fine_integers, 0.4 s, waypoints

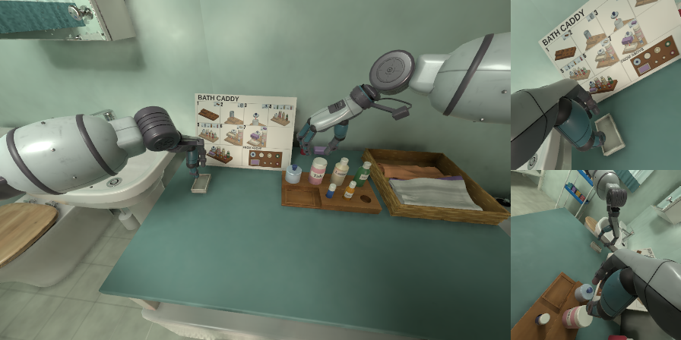R 696 -255 193, 15 -3 -99, 17 99 0, 40, tips 21 28 154, 30 88 154, 5 88 155. L 769 151 86, -1 0 -100, -99 14 1, 41, tips 22 -27 153, 30 -88 155, 5 -89 154. Base. Head -6 41. Camera 239 -9 527, 75 -7 -66, -10 -100 0
69637,-25512,19272,2486,29770,-241,4014,2147,2754,15363,2993,8803,15439,537,8813,15462,76942,15149,8583,20605,-23639,-40,4070,2152,-2740,15313,3034,-8844,15482,539,-8856,15440,0,0,0,-994,7222

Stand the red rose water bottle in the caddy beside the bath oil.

79410,-31515,19202,4306,29530,-301,3984,2167,2757,15368,2988,8775,15435,540,8820,15458,76945,15184,8585,20609,-23638,-34,4106,2170,-2690,15319,3031,-8809,15448,542,-8784,15438,0,5,-1,-1000,7219
